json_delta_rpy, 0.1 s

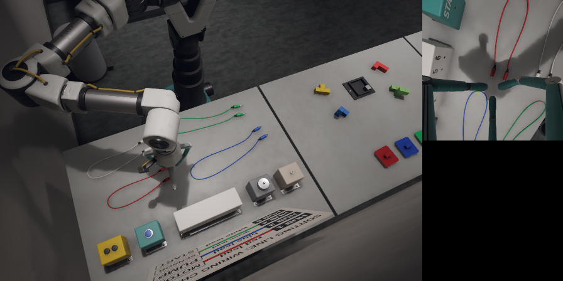R 515 -289 59, 0 1 -100, -97 22 0, 24, tips 0 -18 168, 16 9 168, -17 9 168. Base. Camera 815 -343 910, -36 23 -90, 45 89 5

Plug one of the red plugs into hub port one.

{"arm": {"position": {"x": 1.8, "y": -11.2, "z": -10.0}, "rotation": {"roll": -0.4, "pitch": 0.2, "yaw": 3.5}, "grip": 0.11, "thumb": {"thumb_x": 0.0, "thumb_y": -2.2, "thumb_z": 2.9}, "index": {"index_x": 2.6, "index_y": 1.2, "index_z": 3.1}, "middle": {"middle_x": -2.3, "middle_y": 1.2, "middle_z": 3.2}}}
